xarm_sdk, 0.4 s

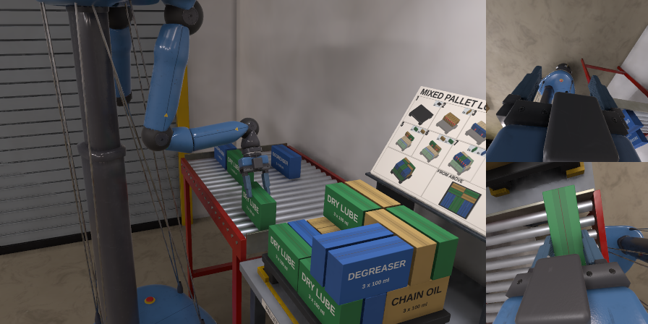R 252 -367 106, -18 -43 -88, -92 38 0, 55. L 252 658 193, 0 0 -100, 94 -34 0, 94. Base. Camera -655 -1289 687, 63 70 -34, 74 -67 1
right.set_servo_cartesian([251.6, -366.5, 106.4, -180.0, -27.8, -112.4])
right.set_gripper_position(495)
left.set_servo_cartesian([251.9, 657.8, 192.6, -179.9, 0.0, 70.1])
left.set_gripper_position(850)
base.move(0.0, 0.0, 0.0)

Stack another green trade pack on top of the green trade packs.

right.set_servo_cartesian([262.3, -378.3, 161.1, -183.7, -27.9, -113.4])
right.set_gripper_position(406)
left.set_servo_cartesian([251.9, 658.2, 192.4, -179.9, 0.0, 70.1])
base.move(-0.2, -0.1, 0.0)
